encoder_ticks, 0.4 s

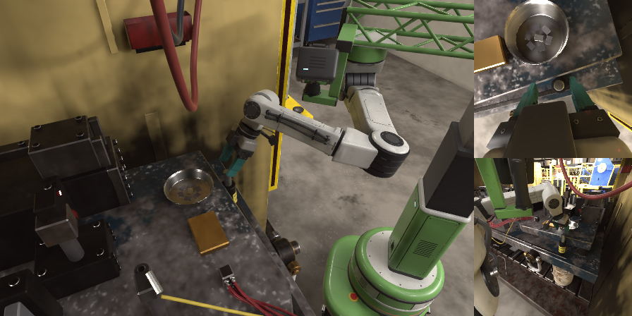R joints -111 90 78 116 -74 -80 -46, 641 374 211, 38 32 -87, 64 -77 0, 64. Torso joints 541. Camera 348 1029 859, 28 -70 -65, -93 -36 -1
787,3067,2939,3373,1210,1143,1527,64,541

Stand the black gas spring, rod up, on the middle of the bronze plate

791,3083,2944,3416,1199,1100,1427,64,539
